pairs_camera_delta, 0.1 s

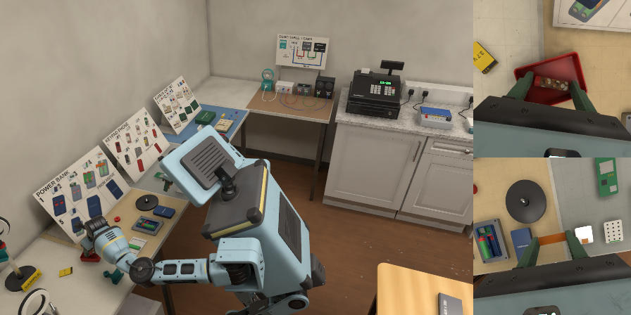R -355 146 1747, -32 70 64, 31 -56 77, 51. L -643 410 1514, -34 63 70, 53 -49 69, 72. Camera 2084, -1 -81 -58

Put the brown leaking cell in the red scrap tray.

R: position x=+0 y=+0 z=+0 grip=-7 | L: position x=+0 y=-1 z=+0 rotation rx=+0.0 ry=+0.0 rz=+0.1 grip=+6
